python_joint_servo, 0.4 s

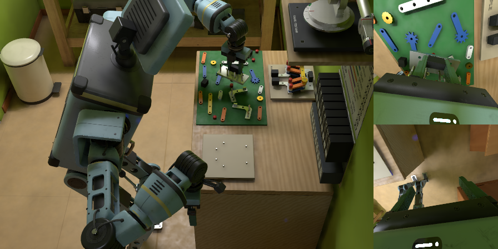R joints 105 87 -66 133 -80 101 -133, 329 -383 221, 0 0 -100, 0 -100 0, 110. L joints 110 65 -93 108 -94 84 -77, 466 356 99, 0 0 -100, 86 -50 0, 40. Torso joints 427. Base. Camera 417 -1182 1563, -7 64 -76, 100 5 -5
right.servo_j([1.840, 1.523, -1.154, 2.329, -1.396, 1.764, -2.319])
right.gripper.move(0.110)
left.servo_j([1.916, 1.141, -1.629, 1.886, -1.643, 1.458, -1.348])
left.gripper.move(0.040)
torso.move(0.427)
base.move(0.000, 0.000, 0.000)

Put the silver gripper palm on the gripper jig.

right.servo_j([1.836, 1.523, -1.158, 2.329, -1.400, 1.759, -2.321])
left.servo_j([1.924, 0.873, -1.648, 1.886, -1.654, 1.454, -1.381])
left.gripper.move(0.030)
torso.move(0.428)
